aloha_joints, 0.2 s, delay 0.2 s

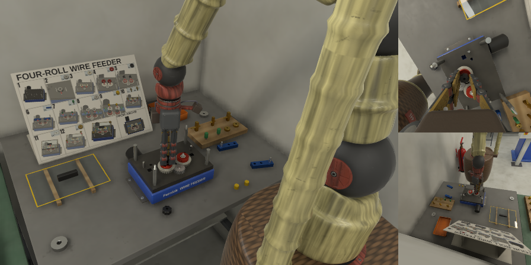R joints -16 11 40 101 0 28 -60, 489 135 116, 0 0 -100, 97 -25 0, 25. Torso joints 281. Base. Camera -198 441 726, 71 -42 -57, -46 -88 8
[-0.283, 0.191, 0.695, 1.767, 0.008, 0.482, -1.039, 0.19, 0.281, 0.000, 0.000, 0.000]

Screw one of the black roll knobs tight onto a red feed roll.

[-0.285, 0.192, 0.694, 1.767, 0.003, 0.483, -0.184, 0.12, 0.281, 0.000, 0.000, 0.000]
